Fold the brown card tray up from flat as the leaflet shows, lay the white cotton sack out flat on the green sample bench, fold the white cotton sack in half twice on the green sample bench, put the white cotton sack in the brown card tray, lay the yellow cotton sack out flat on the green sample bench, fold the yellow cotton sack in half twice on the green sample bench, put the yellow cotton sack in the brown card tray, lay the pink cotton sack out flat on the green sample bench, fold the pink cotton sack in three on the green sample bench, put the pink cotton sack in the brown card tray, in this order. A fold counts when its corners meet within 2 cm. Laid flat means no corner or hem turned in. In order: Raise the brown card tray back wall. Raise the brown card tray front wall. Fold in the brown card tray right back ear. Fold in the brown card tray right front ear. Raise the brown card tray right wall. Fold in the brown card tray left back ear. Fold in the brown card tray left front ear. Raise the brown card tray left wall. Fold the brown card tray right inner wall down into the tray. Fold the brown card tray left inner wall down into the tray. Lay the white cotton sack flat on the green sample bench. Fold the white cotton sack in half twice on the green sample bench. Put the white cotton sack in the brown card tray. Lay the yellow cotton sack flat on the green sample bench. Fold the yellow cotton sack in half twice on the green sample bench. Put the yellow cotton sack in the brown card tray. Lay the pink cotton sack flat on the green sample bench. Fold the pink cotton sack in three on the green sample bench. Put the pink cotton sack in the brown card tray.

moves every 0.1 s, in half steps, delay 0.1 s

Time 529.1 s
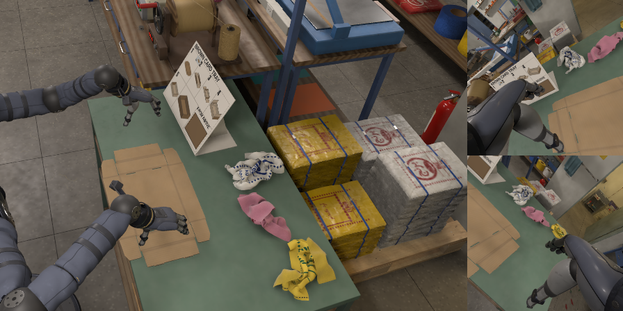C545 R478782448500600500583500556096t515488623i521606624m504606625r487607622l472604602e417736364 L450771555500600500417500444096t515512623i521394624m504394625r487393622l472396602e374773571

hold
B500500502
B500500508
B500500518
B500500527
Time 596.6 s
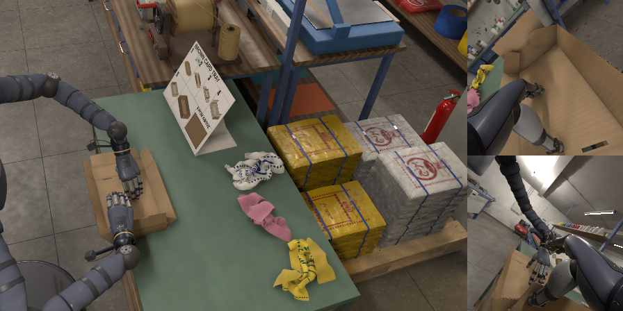C545 R436818487478571567480430568096t515491623i521606624m504606625r488607622l472605602e402795382 L435851543503600497456504590096t516512622i521394624m504394626r487393622l472396602e359786606

R532512439e490482480
R532510434e491484482 Lm501507501
R533502434e493480481
R528492441e495484485
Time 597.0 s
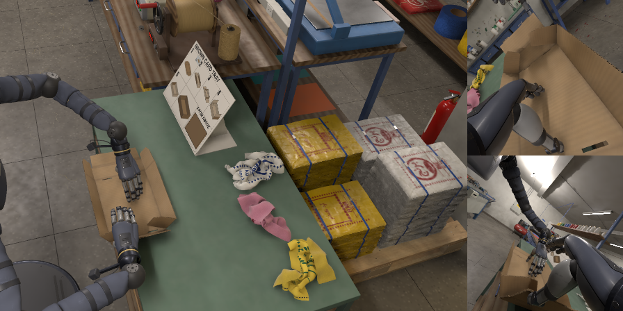C545 R441819473479571567480429568096t516492623i521606624m504606625r488607622l472605602e400791378 L435851543503600497456503590096t516513622i521394624m504394625r487393622l472396602e359786606

R524480454t500496500e493492490
R516482474e495498496
hold
Rt500499500
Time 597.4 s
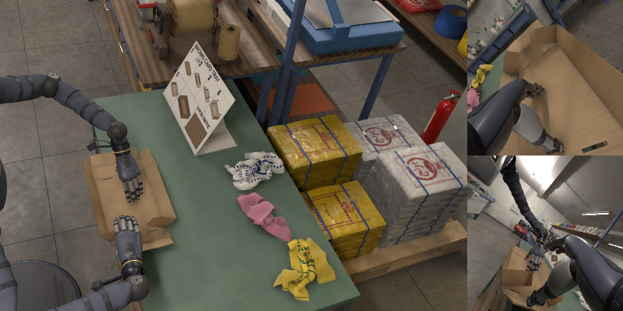C545 R445816464479571567480429568096t515489623i521606624m504606625r488607622l472605602e399789375 L435851543503600498456503590096t516513622i521394624m504394625r487393622l472396602e359786606

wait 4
Lm500506502
hold
hold
hold
Lm501506503
R504502503500500500500
hold
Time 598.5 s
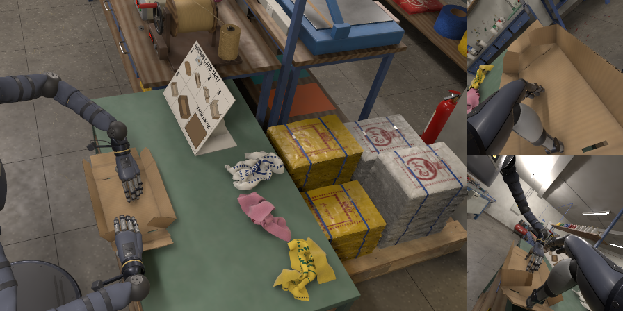C545 R445816464478571567480429568096t515488623i521606624m504606625r488607622l472605602e399789375 L435851543503600498456503590096t516513622i521394624m504394625r487393622l472396602e359786606

hold
hold
Lm501506501
hold
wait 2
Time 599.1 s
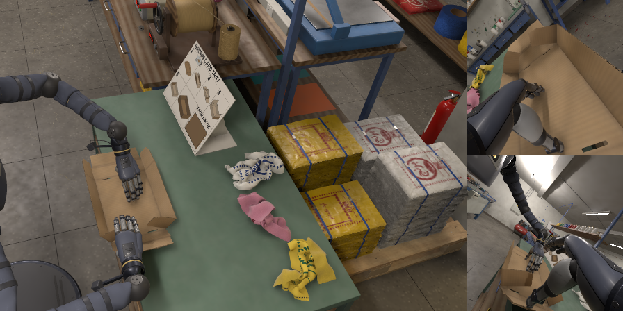C545 R445816464479571567480429568096t515488623i521606624m504606625r488607622l472605602e399789375 L435851543503600498456503590096t516512622i521394624m504394625r487393622l472396602e359786606

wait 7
Lm500507502
hold
hold
hold
hold
hold
R507498523489500497500 L490516503e498498501
R512492550478500493500 L492496502e498490505
R516486579468500490500 L496468500e500482509
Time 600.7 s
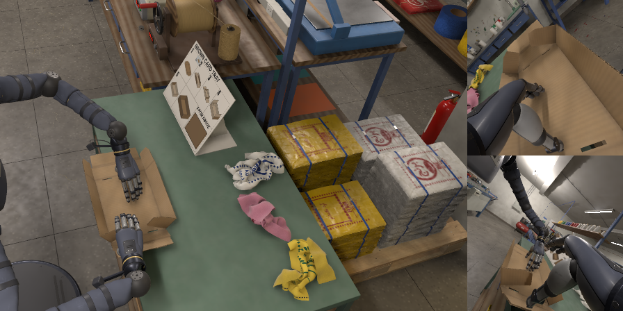C545 R446816467480575563478433571096t515488623i521606624m504606625r488607622l472605602e400789376 L434851543502600498456503590096t517510623i521394624m503394626r487393622l472396602e359786606

R514486598460500487500 L499438503501496502500t499501501m502504501e501468515
R510490598459500485500 L497430513501484502500t497503500m500496499e491462522
R503502593462500488500 L496442527501472502500m500494498e476464528
R495514588465500489500 L494454541502458504500
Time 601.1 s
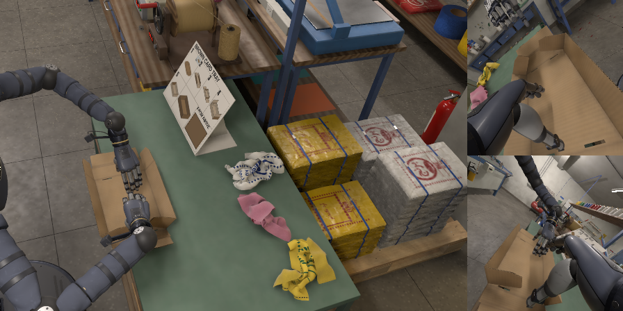C545 R449814486487591539473459587096t515488623i521606624m504606625r488607622l472605602e413788386 L433839545500600498449502586096t516511623i521394624m504398627r487393622l472396602e358780610

R491522583468500490500 L492460551504448503500
R487526581469502489500 L491464556504446503500
R486526579471502488500 L492466556502446504500
R489528571475500490500 L495470552502444504500
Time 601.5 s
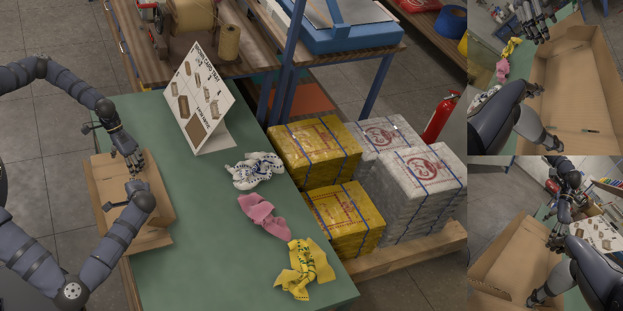C545 R448819504494599515471483594096t515488623i521606624m504606625r488607622l472605602e425788402 L432830557499600500421499561096t515512623i521394624m504394625r487393622l472396602e350773616

R492534558478500493500 L503478550502444504500
R493544535487500496500 L516494544503444505500
R497550515 L527510536501444506500
R499556503499500498500 L532516531500444504500
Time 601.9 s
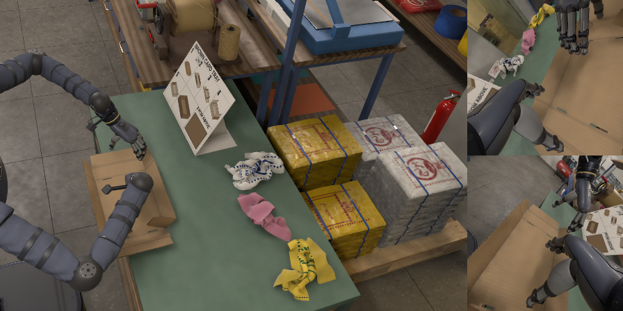C545 R446828514498600502471498596096t515488623i521606624m504606625r488607622l472605602e430789417 L433827567495600500403495523096t515512623i521394624m504394625r487393622l472396602e346771618

R498556501 L532518531502446504500
R497556504 L532520533502446504500e532510484
R497554504 L531520534500446504500e534508483
R498550501 L525514528501456502500
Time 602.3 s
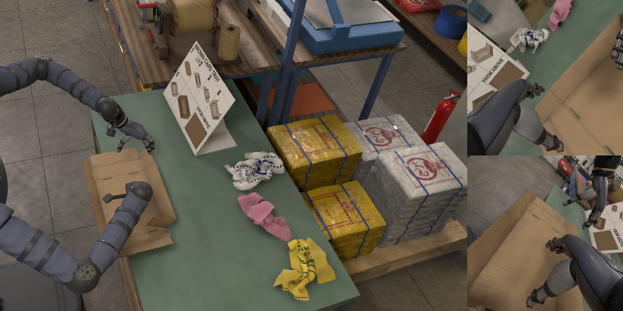C545 R446840514498600501471498596096t515488623i521606624m504606625r488607622l472605602e428794418 L441831574492600498402492482096t515512623i521394624m504394625r487393622l472396602e351774615

R498544501 L518510518501468502500
R498536501 L509506509501484502500
R498532501
R500530500 L500500500
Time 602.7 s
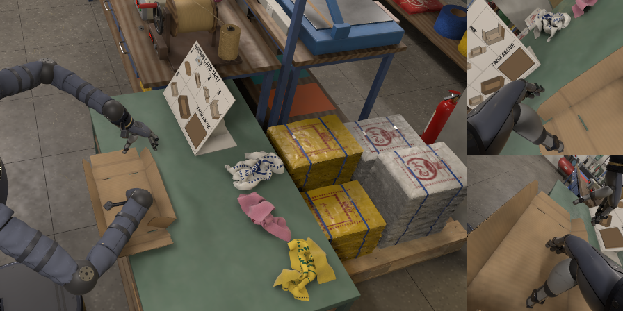C545 R446849515498600502471498596096t515488623i521606624m504606625r488607622l472605602e426798419 L444833578491600496408491463096t515512623i521394624m504394625r487393622l472396602e356776613

R500528500
R498528496
R500532496t499501500 L503502501500500500500
R500534496m499502501
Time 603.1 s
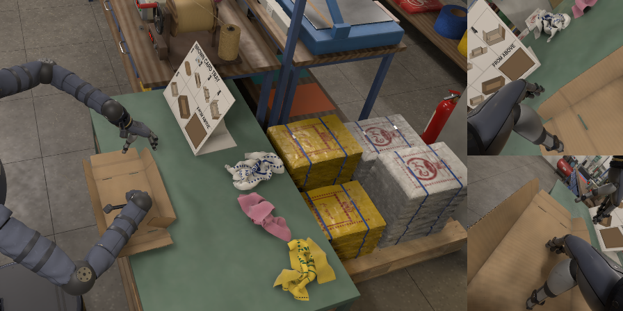C545 R445851515499600504471496596096t515486622i521606624m505605624r488607622l472605602e425799420 L443832577492600497408491463096t515512623i521394624m504394625r487393622l472396602e356775613

Rt500503501m499502502
Rm498503502
hold
Rt500505502m498504502
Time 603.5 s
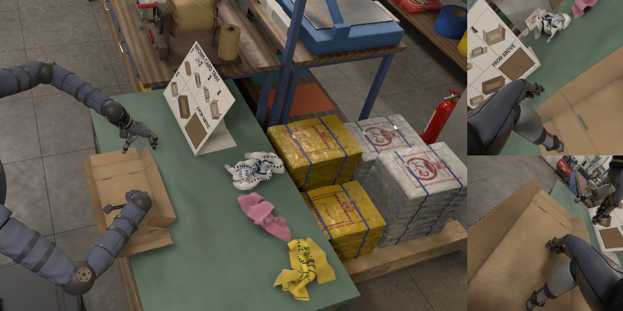C545 R445851515500600504471496596096t515486622i521606624m505605625r488607622l472605602e425800420 L443832577492600497408491463096t515512623i521394624m504394625r487393622l472396602e356776612

hold
Rm498504502 L506504504
Rm498505501 L509506504
R501534497t500505502
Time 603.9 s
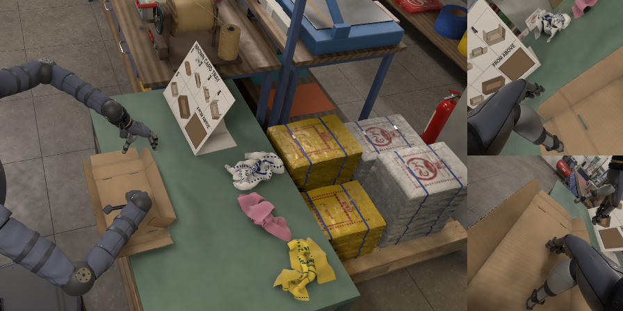C545 R445851515500600505471496595096t515487623i521606624m504605626r488607622l472605602e425800419 L444832577492600497408491463096t515512623i521394624m504394625r487393622l472396602e356776612

hold
hold
Rm498506501
Rm497506500
hold
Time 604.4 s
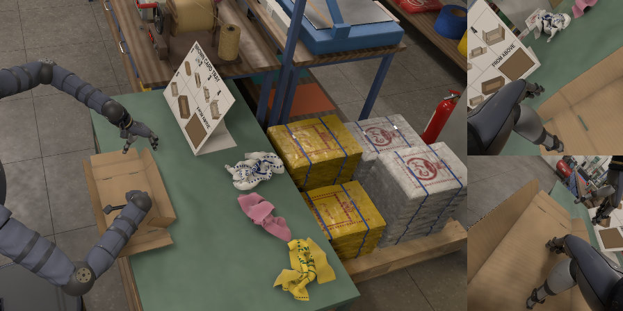C545 R446851515500600505471496595096t515487623i521606624m505605626r488607622l472605602e425800419 L444832577492600497408491463096t515512623i521394624m504394625r487393622l472396602e356776612

Rt500505502
Rm497506500
hold
Rt500506502
Rm497507500
R501534497495500503500
hold
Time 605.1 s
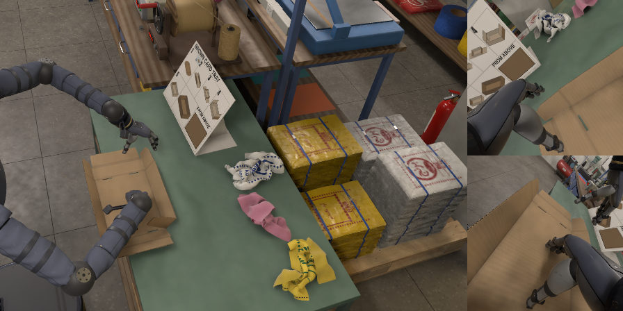C545 R446851515500600504470496595096t515487623i521606624m504606626r488607622l472605602e425800419 L444832577492600497408491463096t515512623i521394624m504394625r487393622l472396602e356776612

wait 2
R499534498m498503500
Rm498502500
Rt499506502m499502500
Rm499501500
hold
Rt499507502m499501501
Rm499500501
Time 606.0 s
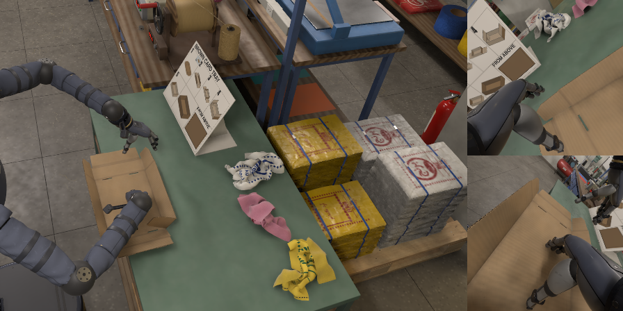C545 R446851515500600504471497596096t515486623i521606624m503609624r488607622l472605602e425800420 L444832578492600497408491463096t515512623i521394624m504394625r487393622l472396602e356776612

Rt500508502
Rm500499501
Rm500499502
Rt500509503
Rt500510503m500498502
Rt499510503
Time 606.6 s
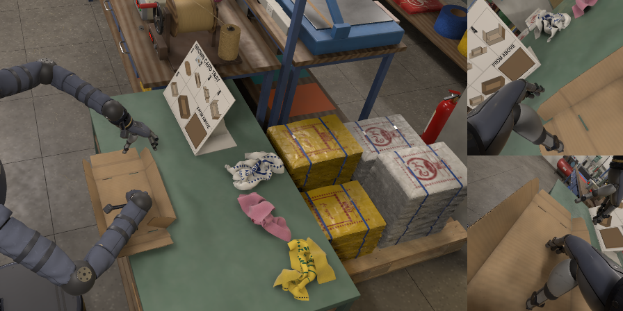C545 R446851515500600504471496596096t515486622i521606624m504608625r488607622l472605602e425800420 L444832578492600497408491463096t515512623i521394624m504394625r487393622l472396602e356776612

Rt499510503
Rm500497502
Rt499510503 L505506502
Rm500496502 L504516503
Rt499511503 L503530501
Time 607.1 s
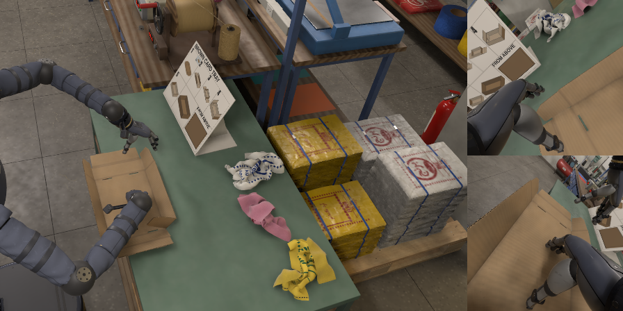C545 R446851515500600504471496596096t515487623i521606624m504608625r488607622l472605602e425800420 L444833578492600497408491463096t515512623i521394624m504394625r487393622l472396602e356776612

L500548500
Rm500495502 L497560499
L490550498
L480528497
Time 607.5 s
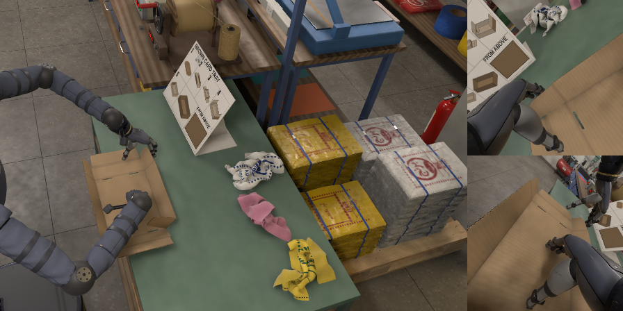C545 R446851515500600504471496596096t515487623i521606624m504608625r488607622l472605602e425800420 L443843577492600497408491463096t515512623i521394624m504394625r487393622l472396602e355780611

Rm499494502 L469506491
Rt499512503 L459494485i500506502e478492514
Rm499493502 L458492479i500509503e481490512
L461492473i500510504e487494509
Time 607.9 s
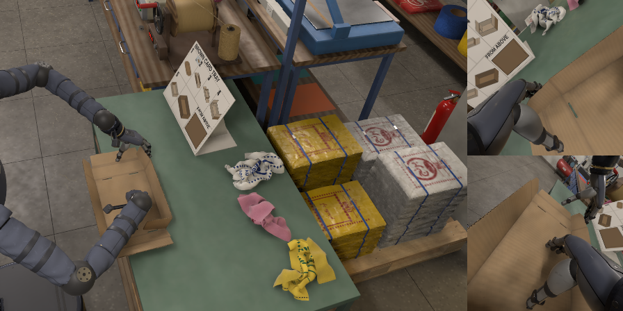C545 R446851515500600504471496596096t515487623i521606624m504608625r488607622l472605602e425800420 L437841575494600497407493463096t515512623i521387621m504394625r487393622l472396602e351780613

L471490465i500508503
Rt499513503m500493502 L481488458i500507503
Rt499514503m500493502 L493490452
L503494449i501504501
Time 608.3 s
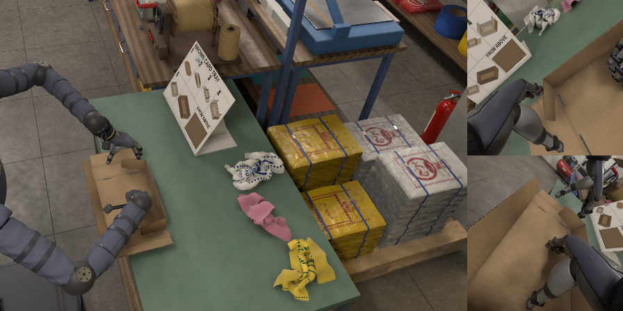C545 R446851515499600504471496596096t515486622i521606624m504608625r488607622l472605602e425800420 L429838567492600497408492462096t515512623i520396625m504394625r487393622l472396602e350780614

Rt499515504m500492503 L514498452
L523502457i502498499
L529506465i502494498
Rt499515503m500491502 L531510473i501491497
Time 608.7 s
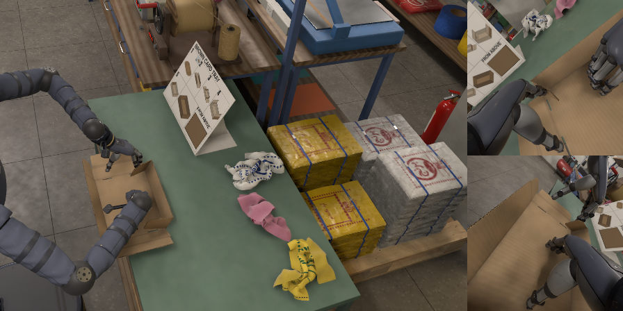C545 R446851515500600504471496596096t515487623i521606624m504608625r488607622l472605602e425800420 L432837556492600497408491463096t515512623i521403627m504394625r487393622l472396602e357782609

R500534496t500515504 L531510482i501490497
Rm500490502 L529512487i501490497e523500484
L530512494i501491497
L531514495
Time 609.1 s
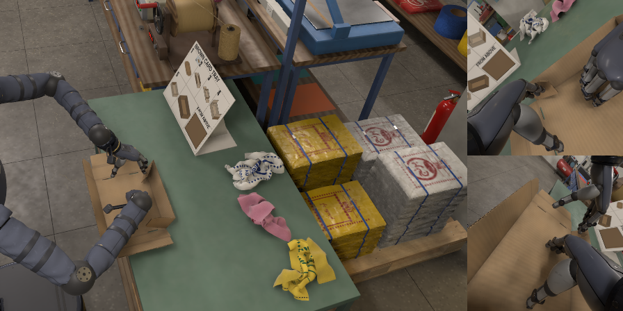C545 R446851515500600504471496596096t515487623i521606624m504608625r488607622l472605602e425800420 L437839552492600497408491463096t515512623i522394624m504394625r487393622l472396602e363784605

Rm500489502 L530514498i500497499
L527512500
L515506503i499500500
Rt499516504 L498498505
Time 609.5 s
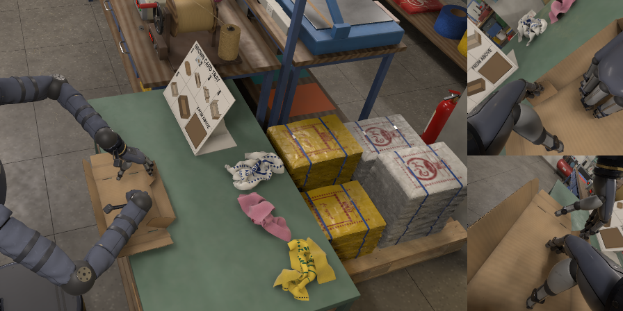C545 R446851515500600504471496596096t515487623i521606624m504608625r488607622l472605602e425800420 L442841551492600497408491463096t515512623i522391623m504394625r487393622l472396602e367784602

Rm500488503 L480488510i499501500
L471478513i500502501
L471468515
Rt499515503 L480458513i500501501
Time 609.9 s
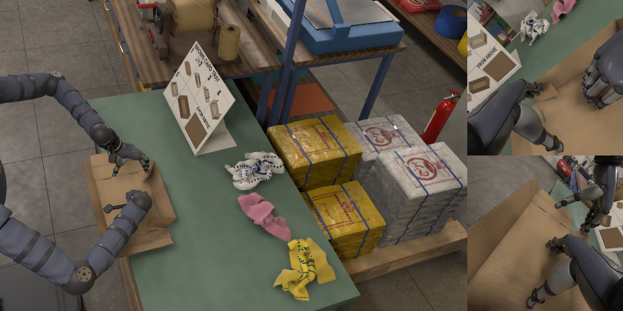C545 R446851515500600504471496596096t515487623i521606624m504608625r488607622l472605602e425800420 L437837553492600497408491463096t515512623i521393624m504394625r487393622l472396602e364783605

Rm500487502 L488450513e491472518
Rt499514503 L496444513i500501500e497466515
L499452512e499472512
Rt499515504 L500466509
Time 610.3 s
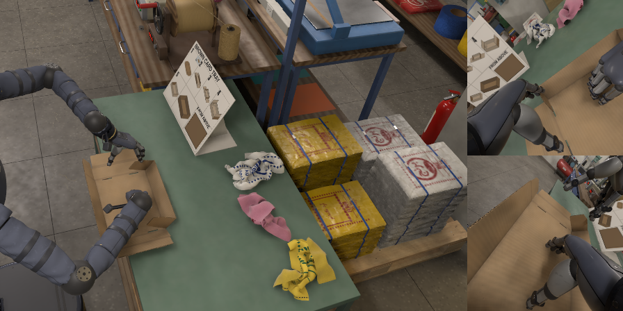C545 R446851515500600504471496596096t515487622i521606624m504608625r488607622l472605602e425799420 L434826555492600497408492463096t515512623i521396625m504394625r487393622l472396602e361778609

Rt499516504m501487503 L503482505
hold
Rt499516504
Rt499516504
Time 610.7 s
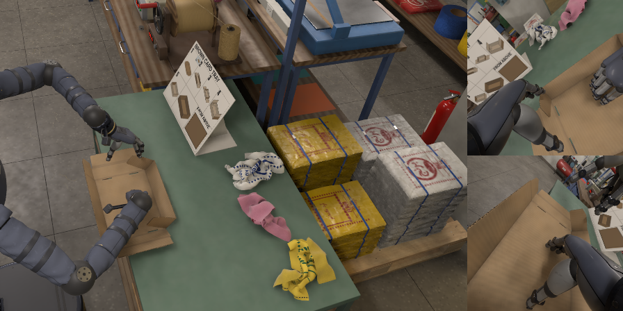C545 R446851515500600504471496596096t515487623i521606624m504607625r488607622l472605602e425800420 L433821556492600497408491463096t515512623i521399626m504394625r487393622l472396602e361775610

Rm500486503
Rt499516504
Rm500486502
Rt499516504 L491506505502500495500
Rm500485502 L471510508504500487500
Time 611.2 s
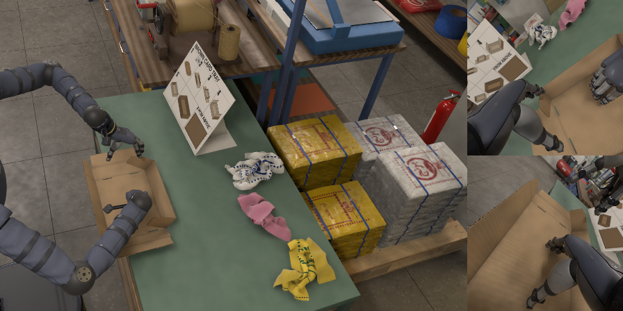C545 R446851515500600504471496596096t515487623i521606624m504607625r488607622l472605602e425800420 L433821556492600497408491463096t515512623i521399626m504394625r487393622l472396602e361775610

Rt499517504 L446514512509500478500
L427516515514500470500
Rt499516503 L419518517515500468500
Rt499515503 L417518518514500466500e412512525
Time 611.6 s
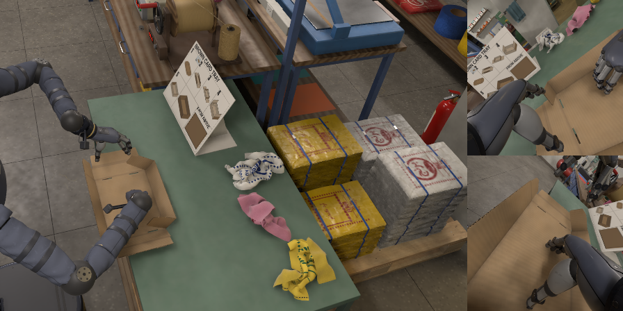C545 R446851515500600504471496596096t515487623i521606624m504607625r488607622l472605602e425800420 L420824559512599505408513463096t515512623i521399626m504394625r487393622l472396602e349778615

L419520517512500467500
L424522514513500469500
Rt499516504 L447536511511500477500
Rt499517504m501485502 L476552510505500488500
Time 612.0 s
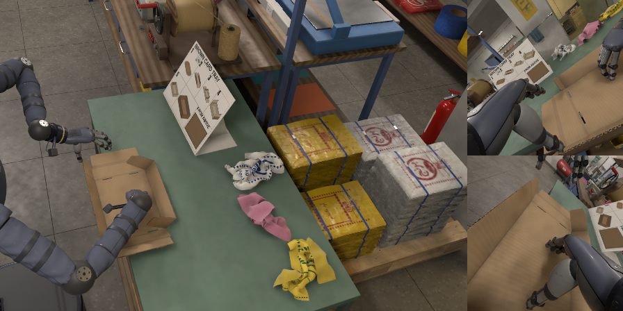C545 R445851516500600504471496596096t515486622i521606624m504607625r488607622l472605602e425800420 L403827563536592514414538466096t515512623i521399626m504394625r487393622l472396602e330781619

Rm501485502 L500560509503500496500
L513558507
L526538511e512506496
Rt499518504 L537510519e514492502
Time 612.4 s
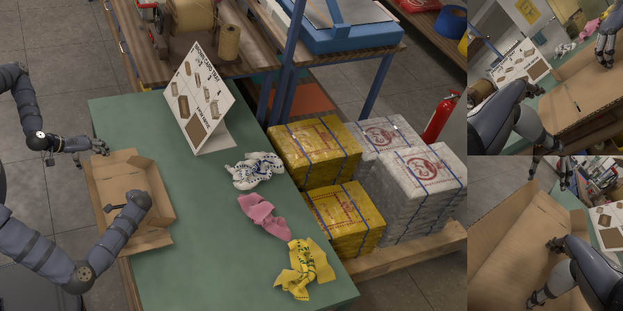C545 R446851516499600504471496596096t515486623i521606624m504607625r488607622l472605602e425800420 L402837564539591516416542466096t515512623i521399626m504394625r487393622l472396602e325786618

L546492519e518486504
L550486515
Rm501484502 L555484506
Rt499518504 L554484495
